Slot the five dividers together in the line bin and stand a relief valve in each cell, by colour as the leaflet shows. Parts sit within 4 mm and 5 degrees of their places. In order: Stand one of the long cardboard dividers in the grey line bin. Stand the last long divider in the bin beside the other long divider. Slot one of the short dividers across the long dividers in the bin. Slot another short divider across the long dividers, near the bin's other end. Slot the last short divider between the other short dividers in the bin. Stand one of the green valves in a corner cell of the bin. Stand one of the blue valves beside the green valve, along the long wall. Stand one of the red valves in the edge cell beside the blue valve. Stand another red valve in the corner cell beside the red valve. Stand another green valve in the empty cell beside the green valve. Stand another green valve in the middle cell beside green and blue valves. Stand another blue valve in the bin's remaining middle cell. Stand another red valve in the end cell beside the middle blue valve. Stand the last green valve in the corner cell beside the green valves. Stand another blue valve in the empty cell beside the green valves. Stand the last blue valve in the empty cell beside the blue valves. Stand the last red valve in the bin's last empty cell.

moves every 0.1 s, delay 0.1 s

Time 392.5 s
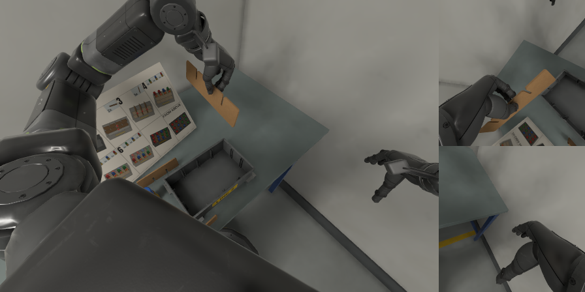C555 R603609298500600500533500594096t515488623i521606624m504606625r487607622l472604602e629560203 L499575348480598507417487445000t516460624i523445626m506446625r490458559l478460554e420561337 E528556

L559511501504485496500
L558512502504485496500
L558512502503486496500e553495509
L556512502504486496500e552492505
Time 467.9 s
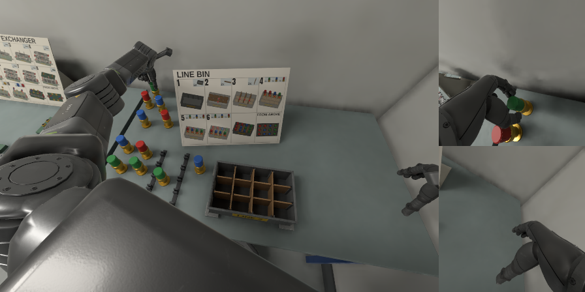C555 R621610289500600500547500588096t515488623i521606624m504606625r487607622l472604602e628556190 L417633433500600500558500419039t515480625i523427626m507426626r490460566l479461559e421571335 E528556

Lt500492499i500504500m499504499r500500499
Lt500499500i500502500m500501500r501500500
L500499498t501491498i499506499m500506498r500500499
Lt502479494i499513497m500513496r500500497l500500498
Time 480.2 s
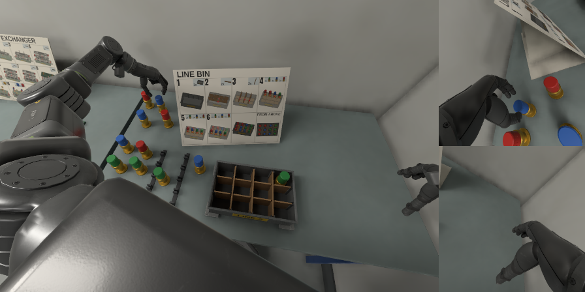C555 R621610289500600500547500588096t515488623i521606624m504606625r487607622l472604602e628556190 L428626408501600500406500465041t515481625i523425626m506425625r490460566l479460559e404568327 E528556

hold
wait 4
L502498498
hold
hold
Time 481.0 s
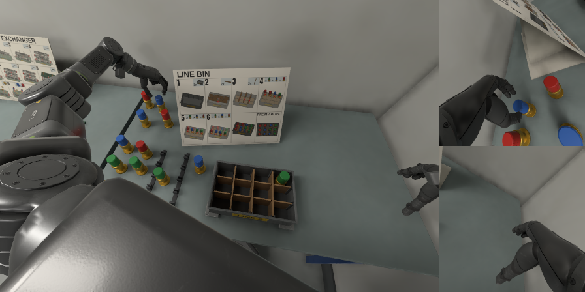C555 R621610289500600500547500588096t515488623i521606624m504606625r487607622l472604602e628556190 L429626408500600500406500465041t515481625i523425626m506425625r490460566l479460559e404568327 E528556

hold
L500506500
L500513501
L500518501
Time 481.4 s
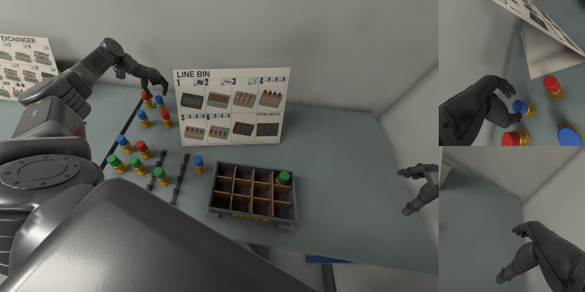C555 R621610289500600500547500588096t515488623i521606624m504606625r487607622l472604602e628556190 L429629408500600500406500465041t515481625i523425626m506425625r490460566l479460559e405569327 E528556

L499516500
L499513499
L500510499
hold
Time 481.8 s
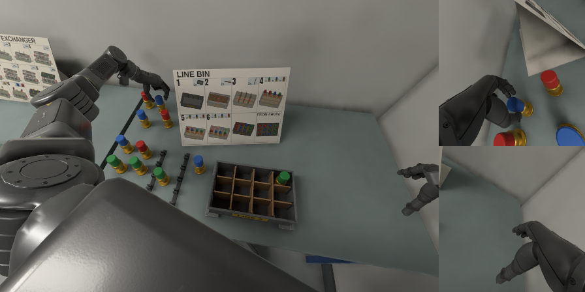C555 R621610289500600500547500588096t515488623i521606624m504606625r487607622l472604602e628556190 L428635408500600500406500465041t515481625i523425626m506425625r490460566l479460559e408571328 E528556

hold
L500499499
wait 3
Lt500493500i500506500m500505500
Lt500488500i500512500m500511500
Lt500494499i500503500m500502500
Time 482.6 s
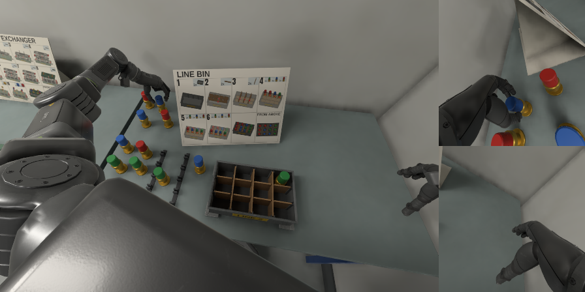C555 R621610289500600500547500588096t515488623i521606624m504606625r487607622l472604602e628556190 L428635408500600500406500465035t516478625i524428626m506428625r490460566l479460559e408572328 E528556

Lt501486496i499505498m500505498r500499498l500500499
Lt502476491i499509496m500509495r500500497l500500497
Lt502472489i498515495m500514494r500500497
Lt502474490r500500497l501500498
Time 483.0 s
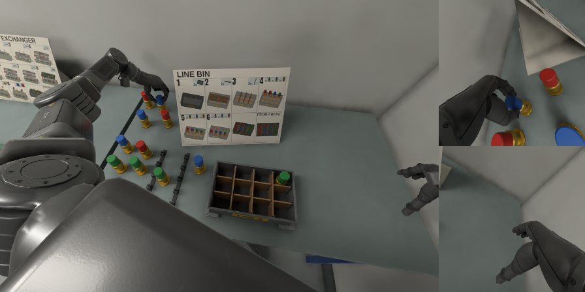C555 R621610289500600500547500588096t515488623i521606624m504606625r487607622l472604602e628556190 L428636408500600500406500465024t516471623i524432625m506431624r490460564l479460557e408572328 E528556

Lt502473490i498516496m499515495r500500497l501499498
L501494499r500500497l501499498
L501488500r500500497l500500498
L500478499500501500500r500500497l500500498
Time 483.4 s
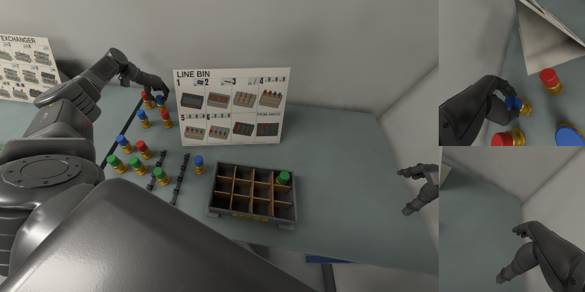C555 R621610289500600500547500588096t515488623i521606624m504606625r487607622l472604602e628556190 L428635408500600500406500465024t515471624i524433625m505432625r490460560l479459554e407571328 E528556

L500467497500504500500t502474490i498514495m500513495l500500498
L501457490499509500500t502475491i498513496r500499498l500499498
L505448483498514499500t502476491m500512495
L507449472496518499500l500499499
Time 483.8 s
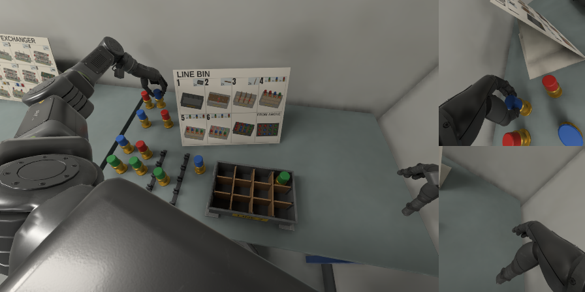C555 R621610289500600500547500588096t515488623i521606624m504606625r487607622l472604602e628556190 L429622406500600499404500472024t515471624i523433625m505432625r490460557l479459552e404566327 E528556

L510455462495521499500t502477492r499499499
L513465453493524499500e483486489
L516474447492525500500
L520482446491525501500r500498499
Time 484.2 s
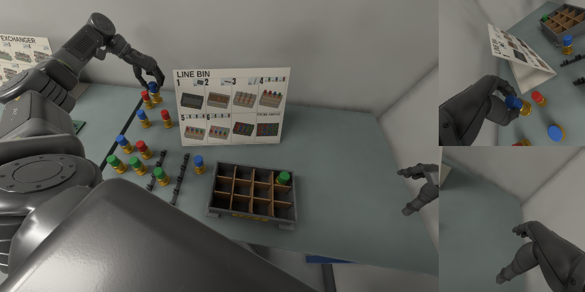C555 R621610289500600500547500588096t515488623i521606624m504606625r487607622l472604602e628556190 L433606391500600492400500501024t515471624i523433625m505432625r490459557l478458551e397560323 E528556

L527488447491523502500
L534495451492519504500
L541500454493515506500
L546505459495510507500
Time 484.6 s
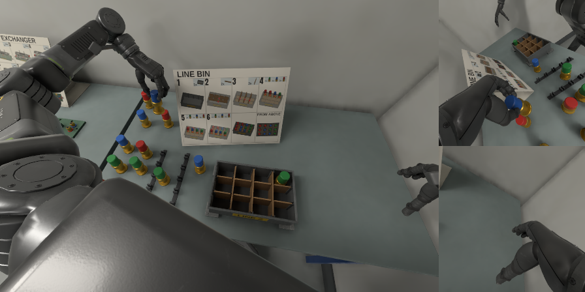C555 R621610289500600500547500588096t515488623i521606624m504606625r487607622l472604602e628556190 L443603371492598483405497530024t515471624i523433625m505432624r490457556l478458551e394560321 E528556

L550510464496506508500
L552511468498503507500
L554510470499502506500e518509513
L554506470501503504500
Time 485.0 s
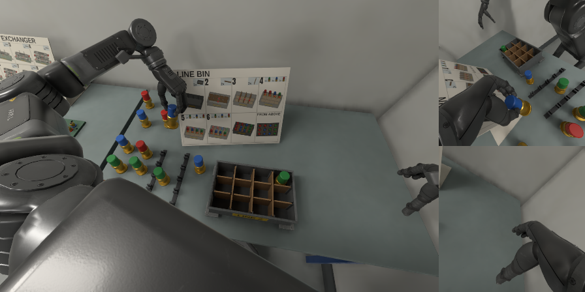C555 R621610289500600500547500588096t515488623i521606624m504606625r487607622l472604602e628556190 L462607358480596480408488538024t515471624i523433625m505432624r490457556l478458551e399564325 E528556

L553503470502504501500
L552500469502504499500
L551497468503504497500
L551494468504505496500
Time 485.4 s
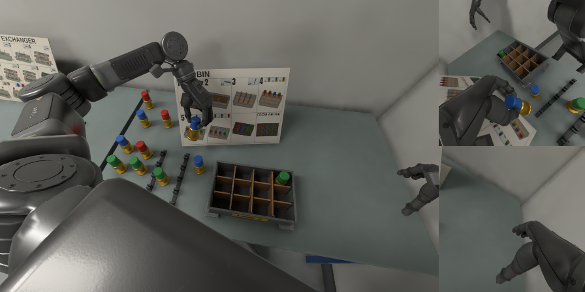C555 R621611289500600500547500588096t515488623i521606624m504606625r487607622l472604602e628556190 L482608346477596484410486542024t515471624i523433625m505432624r490457556l478458551e408568330 E528556

L550492468504506495500e526508513
L550491468504506494500e530506514
L549490468504506493500
L550490468504506492500
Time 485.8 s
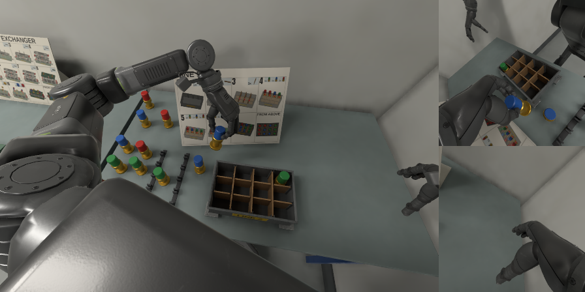C555 R621610289500600500547500588096t515488623i521606624m504606625r487607622l472604602e628556190 L502606334482598491413489548024t515471624i523433625m505432624r490457556l478458551e420571335 E528556

L550492468503506492500
L549495468503507491500
L549499469503507491500
L543506472503507492500
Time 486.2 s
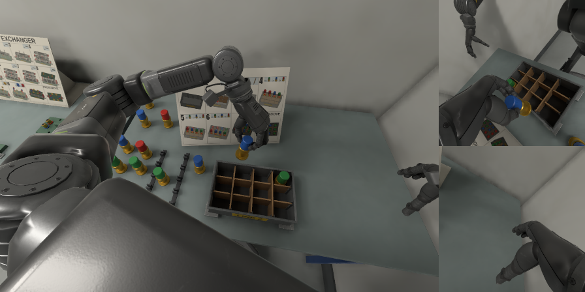C555 R621610289500600500547500588096t515488623i521606624m504606625r487607622l472604602e628556190 L522604322492600496417496555024t515471624i523433625m505432624r490457556l478458551e436575338 E528556

L534514477503507494500
L522517484502506495500
L510516492501504497500
L502513498
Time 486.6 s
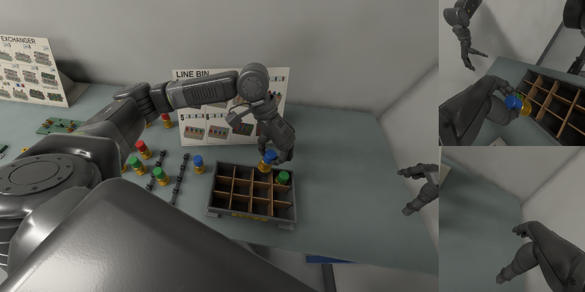C555 R621610289500600500547500588096t515488623i521606624m504606625r487607622l472604602e627556190 L535609314499600500422500563024t515471624i523433625m505432624r490457556l478458551e444580338 E528556

L499511500
L499506500e498500500
L499502499
hold
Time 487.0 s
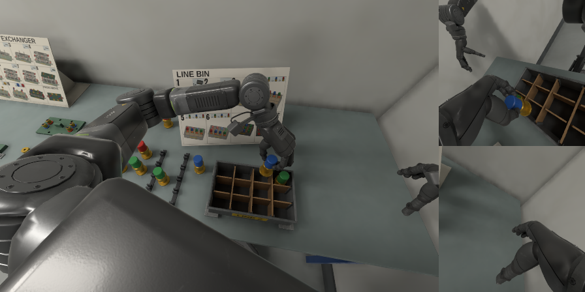C555 R621610289500600500547500589096t515488623i521606624m504606625r487607622l472604602e628556190 L536614314500600500422500563024t515471624i523433625m505432624r490457556l478458551e444581337 E528556

hold
L498498500
Lt501477492
hold
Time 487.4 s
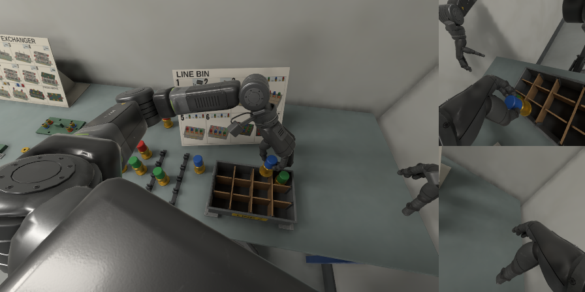C555 R621610289500600500547500588096t515488623i521606624m504606625r487607622l472604602e628556190 L536614314500600500422500563024t515471624i523433625m505432624r490457556l478458551e444581337 E528556

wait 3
L498499500
L497499500
hold
hold
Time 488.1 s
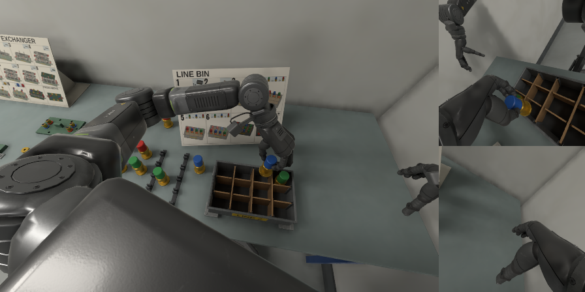C555 R621610289500600500547500588096t515488623i521606624m504606625r487607622l472604602e628556190 L535614314500600500422500563024t515471624i523433625m505432624r490457556l478458551e443581337 E528556

hold
L496507499498500500500
L495517498497500501500
L495530498
L498537499
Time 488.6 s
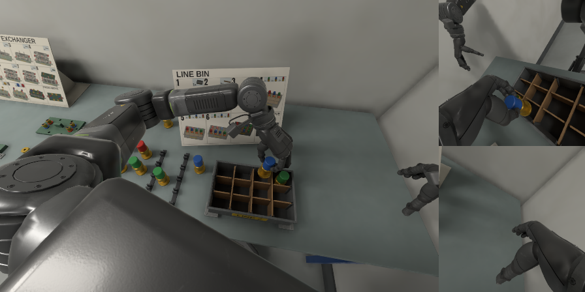C555 R621610289500600500547500588096t515488623i521606624m504606625r487607622l472604602e628556190 L535618313499600497422501563024t515471624i523433625m505432624r490457556l478458551e442584336 E528556

L498537500
L499529500
L499519500
L499511499
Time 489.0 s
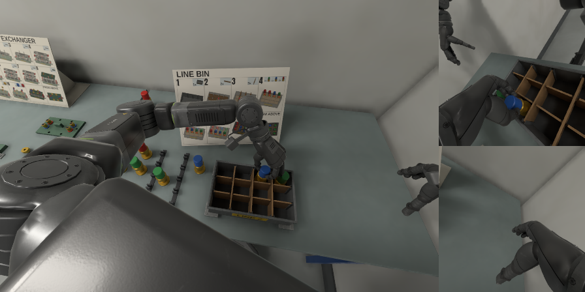C555 R621610289500600500547500588096t515488623i521606624m504606625r487607622l472604602e628556190 L535632313499600497422501563024t515471624i523433625m505432624r490457556l478458551e441590333 E528556

L498504499
hold
hold
hold
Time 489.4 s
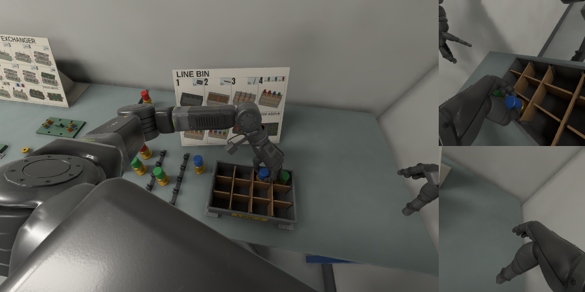C555 R621610289500600500547500588096t515488623i521606624m504606625r487607622l472604602e628556190 L534634313499600497422501563024t515471624i523433625m505432624r490457556l478458551e441590332 E528556

hold
L499500500t500488497i499506498m501506498
Lt499500500i500501500m500501500
Lt500501500i500499500m500499500
L499498500t500501500i500498500m500498500
L500493500t500501500i500497500m500498500
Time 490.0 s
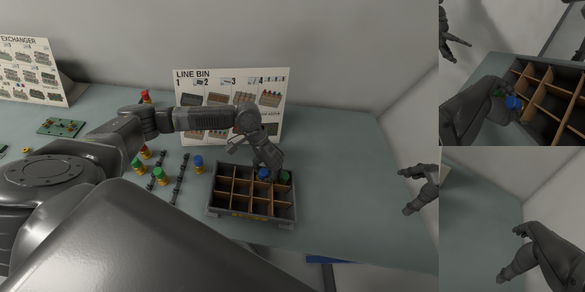C555 R621610289500600500547500588096t515488623i521606624m504606625r487607622l472604602e628556190 L534634313499600497422501563027t515474624i524432625m505431625r490457556l478458551e441590332 E528556

L499486500t500502500i500497500m500497500
L493475502t500506499i500496500m500496500r500502504l500502502
L483468504499501500500t500506500m500497500r500501504l501503503
L466471510498503501500t500503500m501499500r500502507l500502505
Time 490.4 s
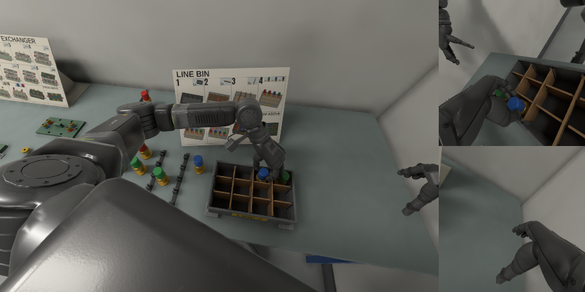C555 R621610289500600500547500588096t515488623i521606624m504606625r487607622l472604602e627556190 L533628314499600497422501563036t515478624i524428625m505427625r490458558l478460552e439587334 E528556

L451480514498505502500
L441489518498506502500r500500503l500500503
L439493518498506502500r500500502e451481492
L439496520497506502500r500500502l501500502
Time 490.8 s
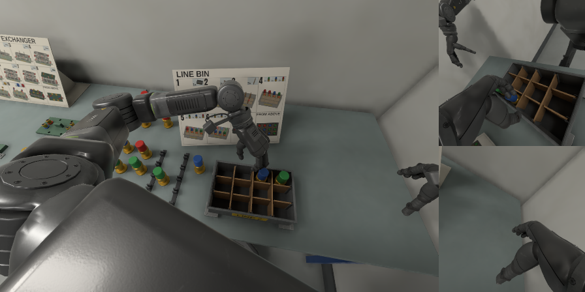C555 R621610289500600500547500588096t515488623i521606624m504606625r487607622l472604602e628556190 L515621320497600495427501568038t515480624i524427625m506427625r490459564l478461557e422580333 E528556

L441498521497506502500
L441500523498506502500r500500501l500500502
L441501525499505502500l500500501
L442502527499505501500
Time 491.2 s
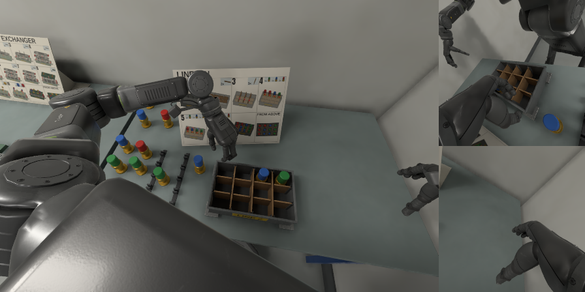C555 R621610289500600500547500588096t515488623i521606624m504606625r487607622l472604602e628556190 L492620328495600493432502573038t515480624i524427625m506427625r490459565l478461559e406574327 E528556

L445504528499505500500
L446505531500504499500
L447505533500503499500
L449506535501503498500
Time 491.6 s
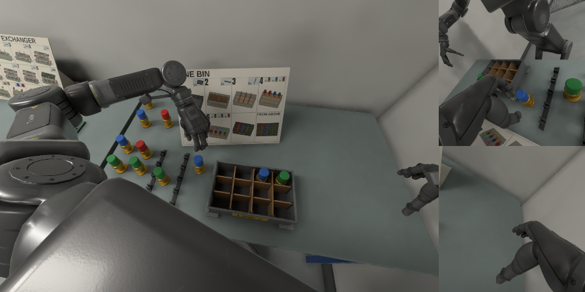C555 R621610289500600500547500588096t515488623i521606624m504606625r487607622l472604602e628556190 L470622340495600493436503577038t515480624i524427625m506427625r490459566l478461559e397568321 E528556

L450507537501502498500e491489495
L452506539501500498500
L454504542501497498500
L459503546502492498500
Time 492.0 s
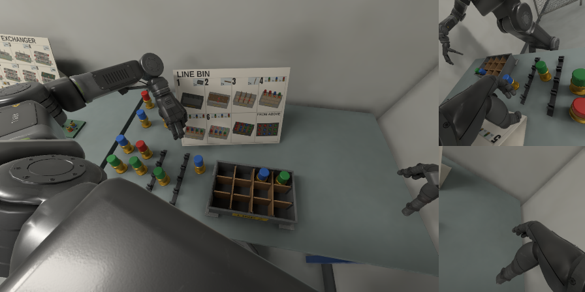C555 R621610289500600500547500588096t515488623i521606624m504606625r487607622l472604602e628556190 L451624355499600493437505578038t515480624i524427625m506427625r490459566l478461559e395565320 E528556

L465501549503486499500
L478498550504479500500
L491495547504474502500
L499495540503474502500
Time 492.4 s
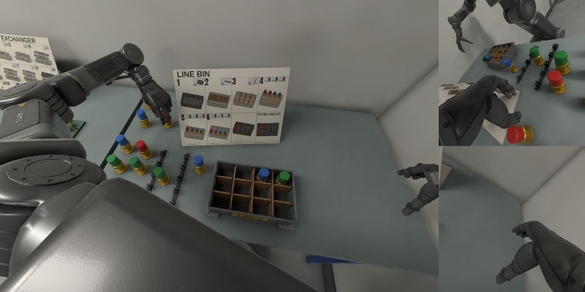C555 R621610289500600500547500588096t515488623i521606624m504606625r487607622l472604602e628556190 L439625374502600497422504563038t515480624i524427625m506427625r490459566l478461559e399567323 E528556

L502497530503479502500
L502503518502487501500
L502507508
L501506502
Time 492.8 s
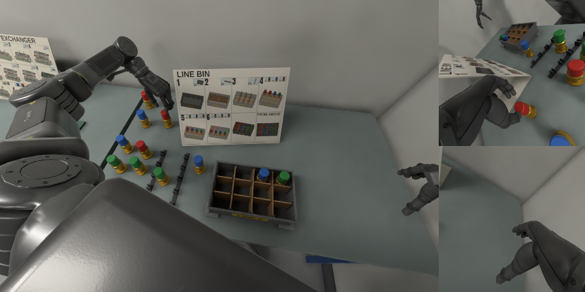C555 R621610289500600500547500588096t515488623i521606624m504606625r487607622l472604602e628556190 L439625385501600499409501542038t515480624i524427625m506427625r490459566l478461559e402568325 E528556

hold
hold
hold
hold
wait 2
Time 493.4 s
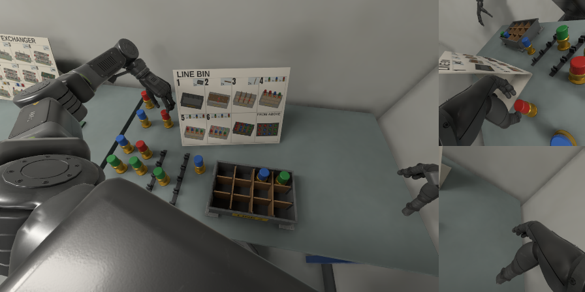C555 R621610289500600500547500588096t515488623i521606624m504606625r487607622l472604602e628556190 L439626385501600500409501542038t515480624i524427625m506427625r490459566l478461559e402568325 E528556

L501499499
hold
L501499499
L501499499
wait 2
L500506499500499501500
L499514499
L499518499
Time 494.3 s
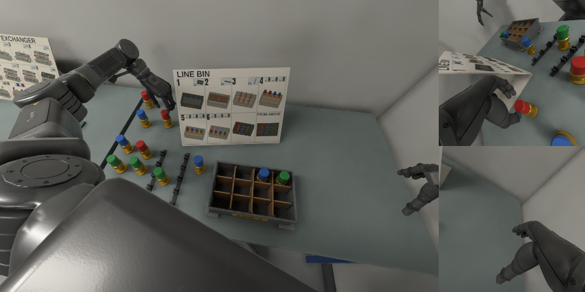C555 R621610289500600500547500588096t515488623i521606624m504606625r487607622l472604602e628556190 L439628385500600500409500541038t515480624i524427625m506427625r490459566l478461559e403569326 E528556

L499517500
L500514500
L500511499
hold
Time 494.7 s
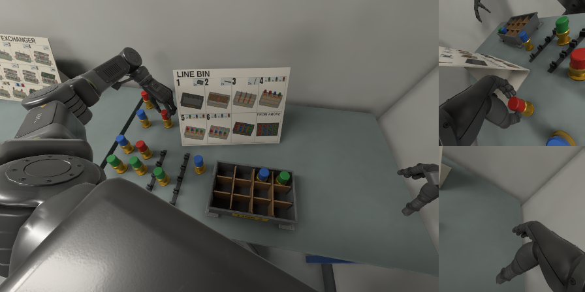C555 R621610289500600500547500588096t515488623i521606624m504606625r487607622l472604602e628556190 L439635385500600499409500541038t515480624i524427625m506427625r490459566l478461559e404572326 E528556

L500501499
hold
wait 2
Lt500495500i500505500m500504500
Lt500490500i500510500m500510500
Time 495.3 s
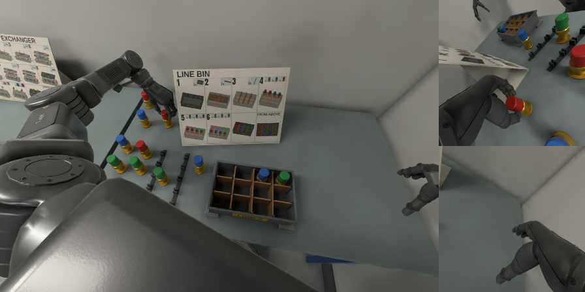C555 R621610289500600500547500588096t515488623i521606624m504606625r487607622l472604602e628556190 L439636385500600500409500541036t515479624i524428625m506428625r490459566l478461559e404572326 E528556

Lt500493499i500502500m500502500
Lt501484496i499505498m500505498r500500498l501499498
Lt503474491i498510497m499509496r500500497
Lt503473490i498514496m499512495l501500497
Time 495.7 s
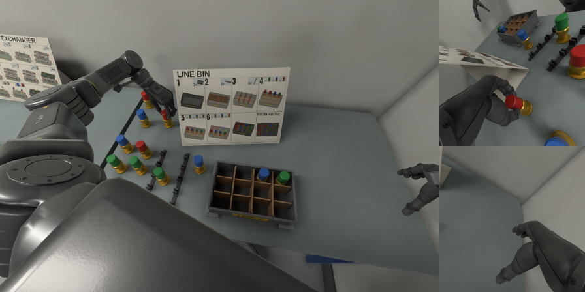C555 R621610289500600500547500588096t515488623i521606624m504606625r487607622l472604602e628556190 L439636385500600500409500541025t515472623i523432625m506432624r490459564l479460558e404572326 E528556

Lt503473490i498517495m499515494r500500497l500500498
Lr500500497l500500498
L500495499t503473490r500500497l500500498
L500488499m500514495r500500497l500499498
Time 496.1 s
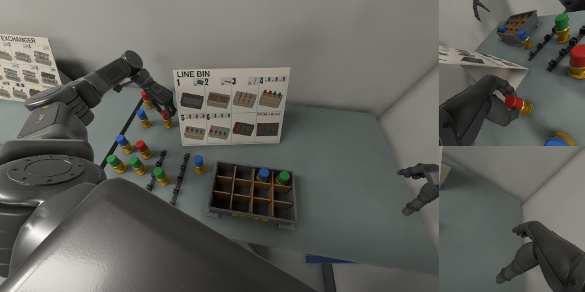C555 R621610289500600500547500588096t515488623i521606624m504606625r487607622l472604602e628556190 L439635385500600499409500541024t515472624i523433625m505433624r490459560l479460555e404572326 E528556

L500477498501501500500
L501465497500502500500m500513495r500499497l500499498e491483498
L500459489499505500500
L497460477497508500500t503474490i498515495m500512495l500499498
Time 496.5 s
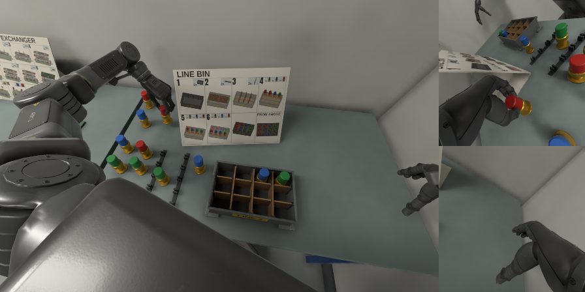C555 R621610289500600500547500588096t515488623i521606624m504606625r487607622l472604602e628556190 L439624383500600500410500544024t515472624i523433625m505434624r490459557l478459552e401567325 E528556

L503470463494510501500t503474491i498514496r499499499
L514485454492509502500
L529493453492506503500t503475491r500499499
L540491458493503503500r500499499
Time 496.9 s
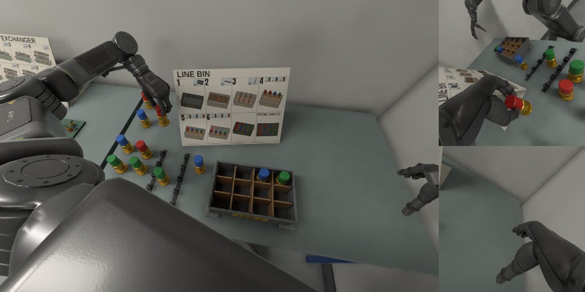C555 R621610289500600500547500588096t515488623i521606624m504606625r487607622l472604602e628556190 L444617368497600491416502554024t515472624i523433625m506433624r490458556l478458551e394563320 E528556

L548486464494500503500m500511496
L551484467494499503500
L553484468495498503500t502476492i499513496
L553484469496499502500e513503511
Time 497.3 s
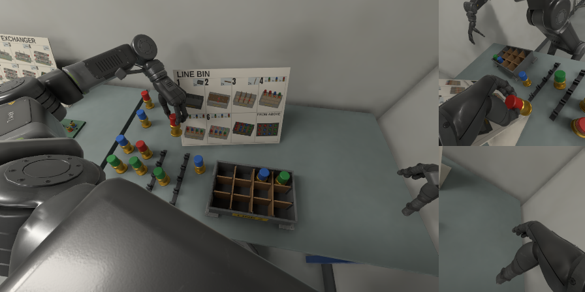C555 R621610289500600500547500588096t515488623i521606624m504606625r487607622l472604602e628556190 L463612354492598484415502553024t515472624i523433625m506433625r490457556l478458551e396564322 E528556

L552485469e516503513
L552486468499500500500
L551489467501501499500
L550491467503502499500
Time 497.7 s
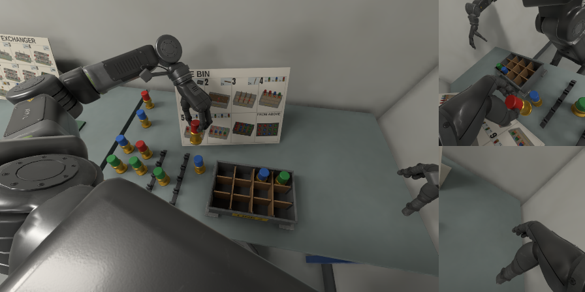C555 R621610289500600500547500588096t515488623i521606624m504606625r487607622l472604602e628556190 L483607341491598483415501553024t514472624i524433625m506433625r490457556l478458551e403567327 E528556

L550492465504503497500t503477492
L549494464506504496500
L549497462507504495500
L549499462508505495500
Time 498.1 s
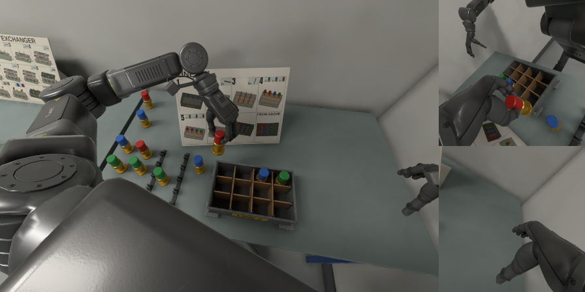C555 R621610289500600500547500588096t515488623i521606624m504606625r487607622l472604602e628556190 L503605328494599491418500558024t514472624i524433625m506433625r490457556l478458551e414571332 E528556

L545504465507505495500e535511512
L539509471506505495500e532511509
L526514480504503496500e522512503
L513515489502502498500e511510500
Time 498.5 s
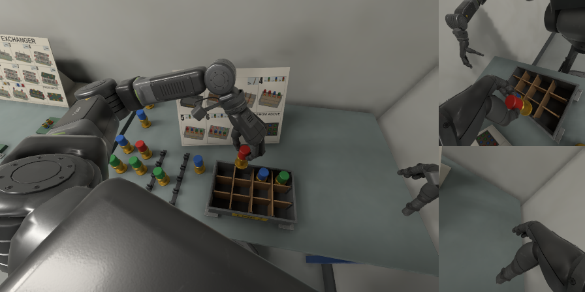C555 R621610289500600500547500588096t515488623i521606624m504606625r487607622l472604602e627556190 L518609317499600499422500563024t514472624i524433625m506433625r490457556l478458551e426576336 E528556

L503514496501501499500e503506498
L499511499
L498507500
hold
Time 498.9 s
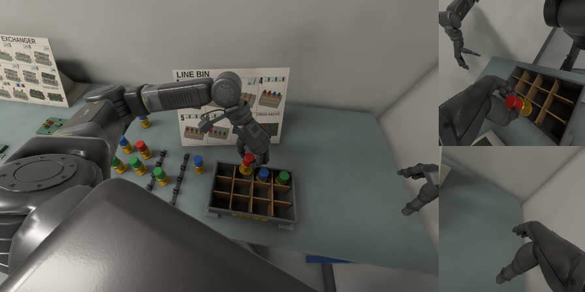C555 R621611289500600500547500588096t515488623i521606624m504606625r487607622l472604602e628556190 L520614316500600500423500563024t514472624i524433625m506433625r490457556l478458551e427578335 E528556

hold
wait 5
L498499500
hold
hold
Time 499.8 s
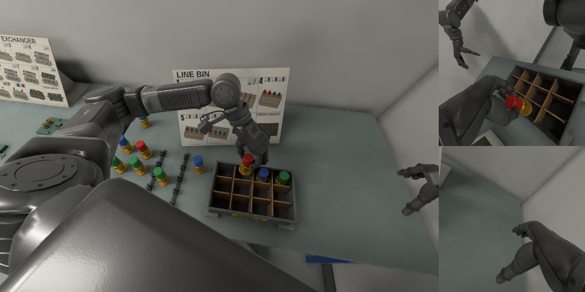C555 R621611289500600500547500588096t515488623i521606624m504606625r487607622l472604602e628556190 L519614316500600500423500563024t514472624i524433625m506433625r490457556l478458551e427578335 E528556

hold
L498507500499500499500
L497518501498500499500
L497531501498500499500
L498538501
